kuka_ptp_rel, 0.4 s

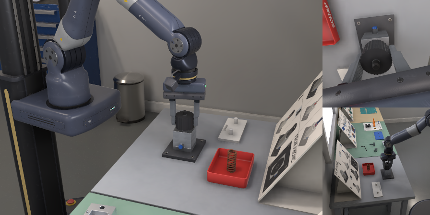R joints 5 39 83 0 58 -116, 537 -40 943, 1 0 -100, -93 -36 -1, 51. Torso joints 511. Base. Camera 1002 -923 1423, -48 78 -40, 86 52 -2

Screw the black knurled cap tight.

PTP_REL {A1 0.00, A2 0.01, A3 0.02, A4 -0.16, A5 0.04, A6 12.00}
GRIP(40.7)
